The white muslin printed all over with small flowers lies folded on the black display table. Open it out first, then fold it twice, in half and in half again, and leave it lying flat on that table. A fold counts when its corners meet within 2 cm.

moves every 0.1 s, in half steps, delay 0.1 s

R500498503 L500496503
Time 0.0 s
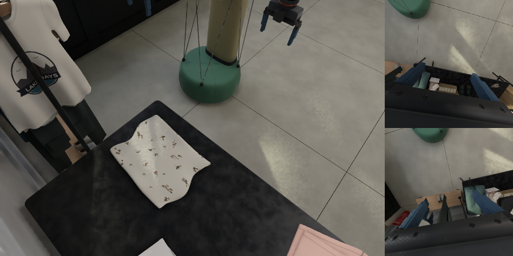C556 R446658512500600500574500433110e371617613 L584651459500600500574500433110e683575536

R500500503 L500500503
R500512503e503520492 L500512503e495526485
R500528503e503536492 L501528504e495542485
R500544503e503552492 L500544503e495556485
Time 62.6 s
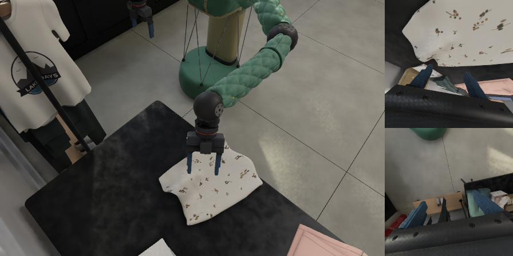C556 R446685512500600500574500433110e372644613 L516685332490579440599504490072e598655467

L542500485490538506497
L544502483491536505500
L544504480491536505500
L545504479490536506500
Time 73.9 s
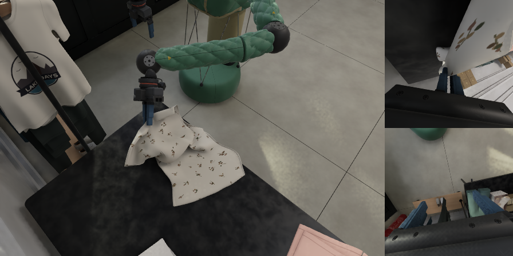C556 R446685512500600500574500433110e372644613 L463689380499563422574449457008e584654466

L461560534e448526498
L467554529499500496500
L473540524
L477530520499500498500
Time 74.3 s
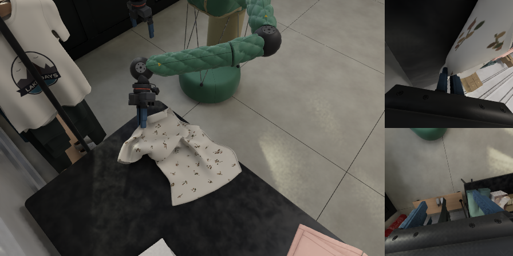C556 R446685512500600500574500433110e372644613 L456701385500562421573446458008e577658465

L489514512
L495502507
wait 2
L500496503500500500532
hold
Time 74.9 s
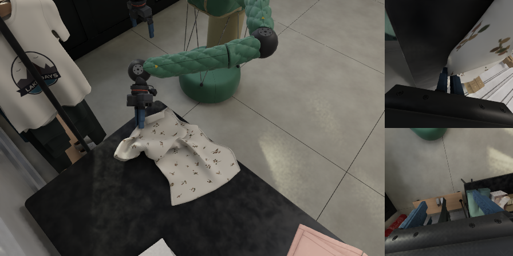C556 R446685512500600500574500433110e372644613 L454703387500562421573446458008e576659465

hold
hold
hold
hold
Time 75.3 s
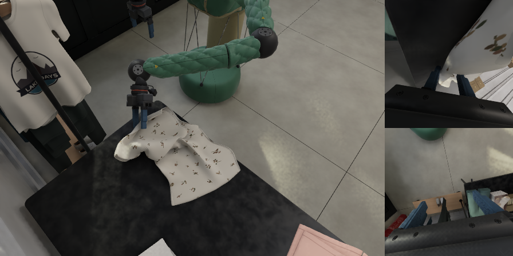C556 R446685512500600500574500433110e372644613 L454703387500562421573446458040e576659465

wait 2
L501494504
L500492506
L501490510
L497484524
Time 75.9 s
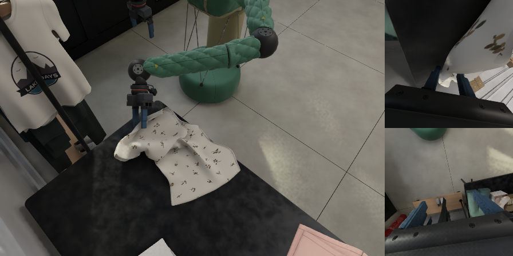C556 R446685512500600500574500433110e372644613 L454703388500562421573446458040e576659465

L496474538
L498460549
L506446553501500502500e502484499
Re503506495 L515436542511498509500e513480499
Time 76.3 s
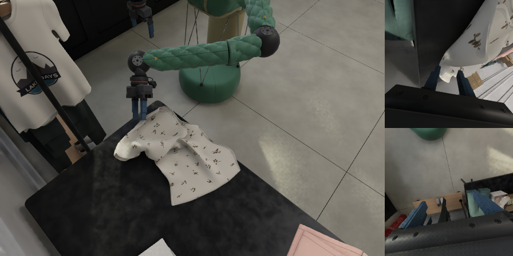C556 R446685512500600500574500433110e372644613 L454696396500562421573446458040e579656465

L524428527521494519500e518482500
Re503514492 L530420514529494525500e528486502
L534412505531494526500e531484502
L534424500529494525500e525492502
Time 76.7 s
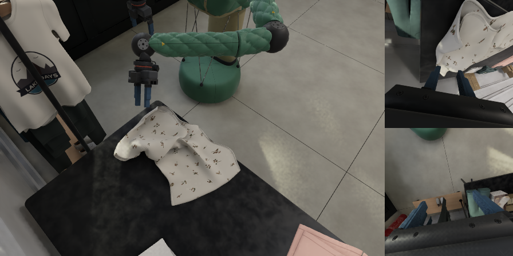C556 R447685512500600500574500433110e372644613 L460681400492574433581466453040e587651466

L535438491527494522494e520496501
L545456472520496517500e523502502
L560476453513498509487e530506504
L571488436505498503500e527506503
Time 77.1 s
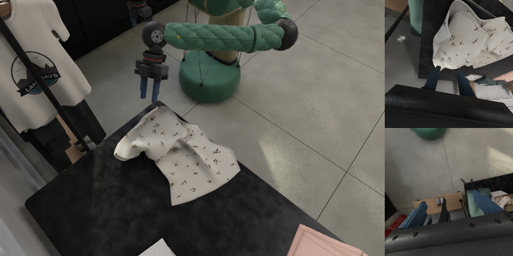C556 R446685512500600500574500433110e372644613 L469672394485582445586483452027e595650467

L576488426500498500494e524504503
L574490423499500498500e514504501
L574492420499500498495e513504502
L574494417499500498500
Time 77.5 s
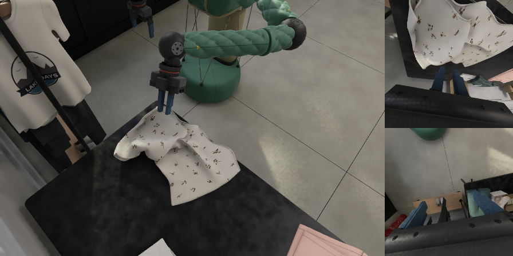C556 R446685512500600500574500433110e372644613 L485671378485582445586483452016e602650468

L571492417499498498495
L567492415499498498500
L566494414e480502496
L563494411497500497500e472496495
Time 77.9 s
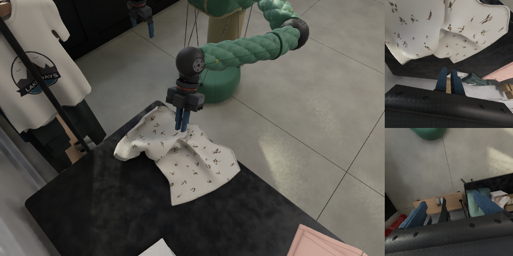C556 R446685512500600500574500433110e372644613 L499671360486582445586483453011e604650468

L562494409497500497496
L560496408
L559496406499500498495
L553494409
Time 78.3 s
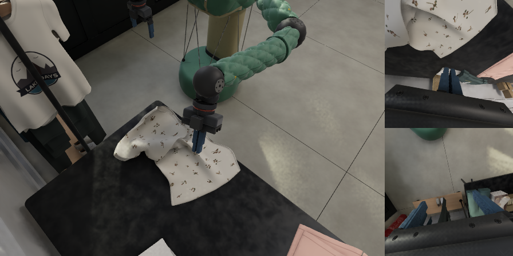C556 R446685512500600500574500433110e372644613 L511671340487582445586481452000e598649467

L550494414499498498500
L531492447
hold
hold
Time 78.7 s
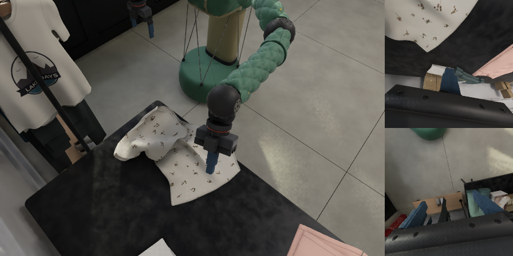C556 R446685512500600500574500433110e372644613 L519671327488583445586481453000e589648466

L500494506
hold
hold
L495496504
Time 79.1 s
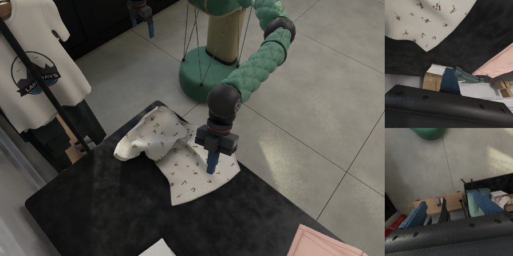C556 R446685512500600500574500433110e371644613 L518671327488582444586480453000e589648466

hold
hold
hold
R503496455487490503481 L482500513501498502500
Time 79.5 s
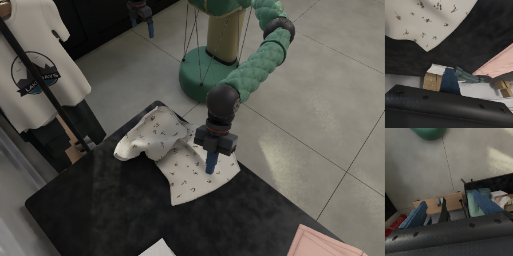C556 R446685512500600500574500433110e372644613 L518671327488582444586480453000e589648466

R505496408477480507462 L462506523505496503500
R507498380471474509500 L450512528508496503500e439500494
R506498381470476508471 L453512525508496501500
R505496384470476508500e538514446 L455510528507494502500
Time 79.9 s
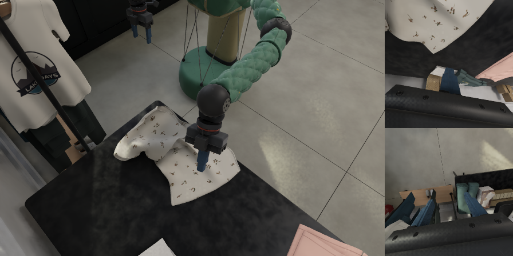C556 R448685491497598483584493445053e378645604 L510674331489585448588484455000e585648466

R504494383468474509481e538512449 L454514529508494503500
R507494383468474509500e541520446 L457518527510494502500
R508496382470474508481e541526449 L457522527510494502500
R507494380468476506500e544528446 L458526525511494504500
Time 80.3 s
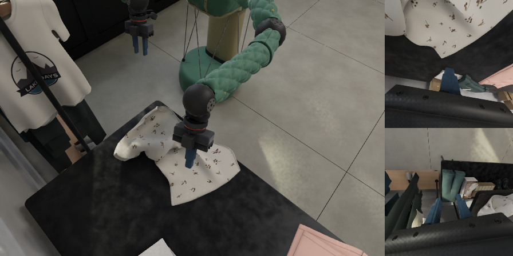C556 R449685466496593463592489463015e385647594 L500678336489587453590488458000e579649466

R507496383467476508485e543530449 L464530523511494504500
R510494383468476509500e548532448 L466530522511494504500
R507494386469478511500e552528447 L467532523511492504500
R505492384471482509500 L473534521510492505500
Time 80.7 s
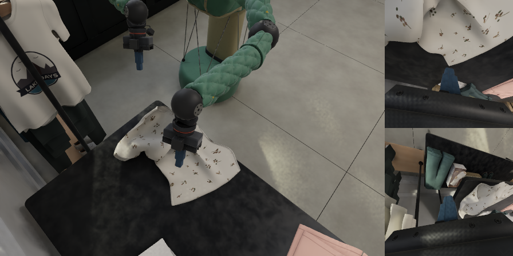C556 R450685442499583444598489481000e393650585 L493685340489591459592494461000e573651466

R505494384472486511500 L480540517508494503500
R507494383475490511500 L488536510507496502500
R507496386475490511500e583528434 L491538511507496502500
R505498387474490509500e588528434 L497536508
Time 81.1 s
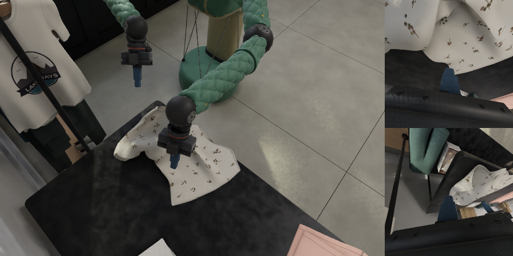C556 R452685418499573431599493491000e406654574 L490694342489593464594498465000e570655466

R505498387472490511500e597528435 L498534507504498502500
R506512391475490511500e610540431 L500532506
R507522396479490510500e624544432 L498528504
R504546422487494506500e616546442 L501524504
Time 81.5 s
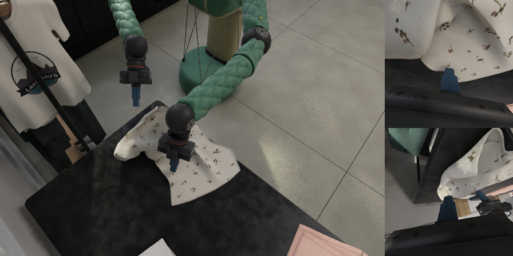C556 R453687395500561421600499500000e424658563 L489702342488593466594499466000e569658466

R505566448 L501520504
R500570476 L500514506
R500564494 L500510506
R498550504 L500510506
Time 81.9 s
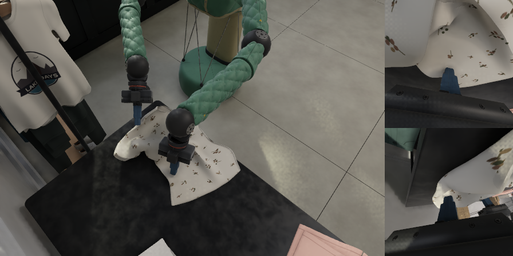C556 R453701387500559419600500501000e434666558 L489706342488593466594499466000e569660466

R500536506 L501508504
R502518506 L501504504
hold
R501504504
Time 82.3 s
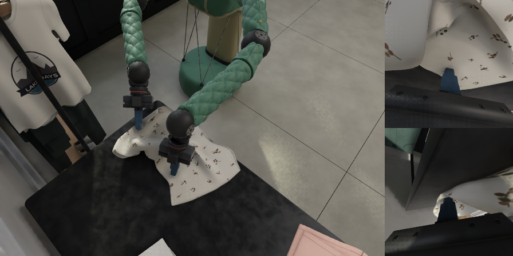C556 R453706387500558419600500501000e435669558 L489708342488593466594499466000e569661466

hold
L500498503
L501498502
L509498489496498501500
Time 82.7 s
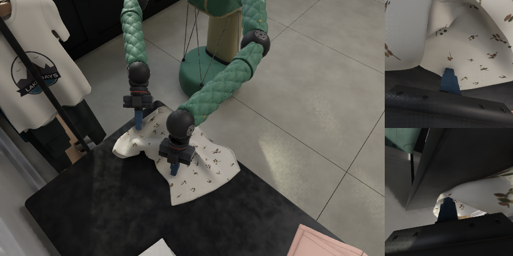C556 R453706387500558419600500500000e435669558 L490708342488593466594499466000e569661466

L517498474490496504500
L527496461482494507500
L533496453478494508500
L538496446475494508500
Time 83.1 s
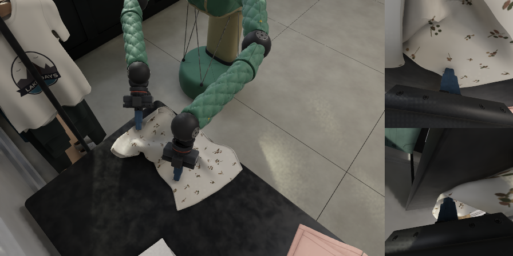C556 R453706387500558419600500500000e435669558 L494708334486589456595500469000e571663466

L535496446472494508500e487512501
L536496447471492509500
L538494449471492509500
L533496456475494508500
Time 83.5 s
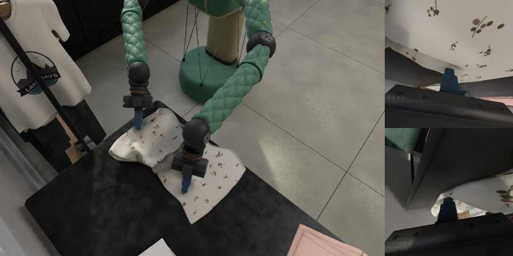C556 R453706387500558419600500500000e435669558 L501707323483578440596500474000e576664466

L525496468480496504500
L515496484487498503500
hold
L504496502
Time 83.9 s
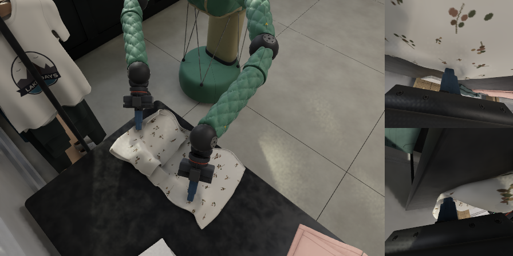C556 R453706387500558419600500500000e435669558 L504707318482572433597501475000e579666466

hold
hold
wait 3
R501488507 L501484504
R499470508 L501470504
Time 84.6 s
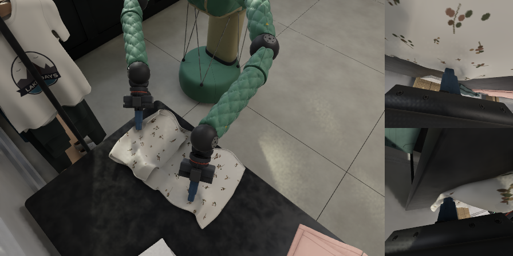C556 R453705387500558419600500500000e435669558 L505707318482572433597501475000e579666466

R499448514 L504458507
R500432524e497472500 L506452516
R500424545 L512448524
R499426567 L518454530502500499500e506488500
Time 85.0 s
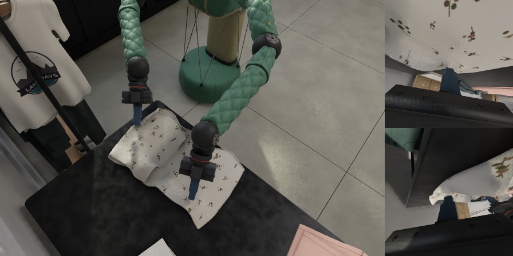C556 R453696389500559419600500500000e427662561 L506700319482572433597500475000e584663466

R495438586 L527466540504500499500
R494450597 L533478548506502498500
R496464602 L534494545513504494500
R497470603e427494553 L524502537519506491500
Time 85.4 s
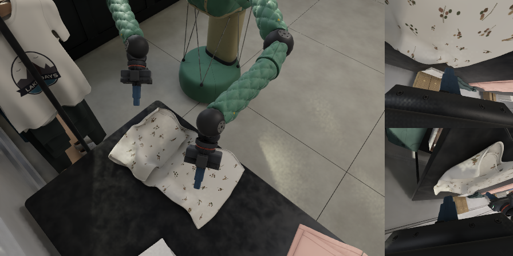C556 R452685406500559419600501500000e407657573 L511694327483574435597500475000e596660467

R494476609502500499500e428494554 L518508532525506489500
R492478610504502499500e435496556 L518508532528506489500
R493484612510502496500 L518506532528506489500
R492488610516502494500 L521508530525506489500
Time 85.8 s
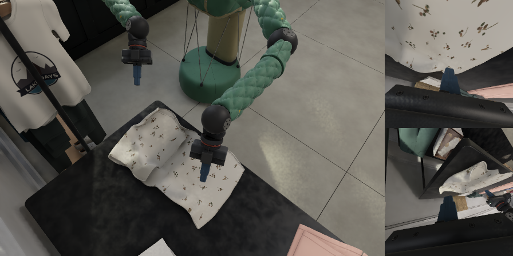C556 R451680428499560420600500499000e392654586 L515696333486585449595498470000e595658466

R492492613519504494500e455488549 L518512527526508488500
R491494611520504496500e458480549 L512512524525508489500
R489494613520504496500e463486546 L506516519521506490500
R488494614520504493500e463488548 L507522515516502491500
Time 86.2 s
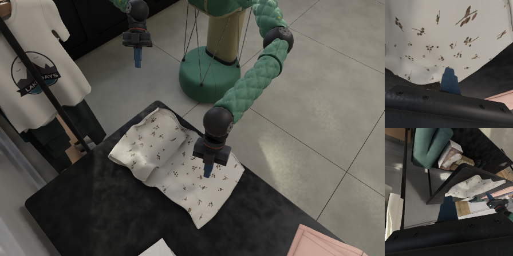C556 R449679450499569428600497496000e381650599 L518700338491593466593496465000e588658466

R489494613519504494500 L504524510512502495500
R488496614520504496500 L504528507507502496500
R488498611520504496500 L501524504
R488498605519504494500 L500520503
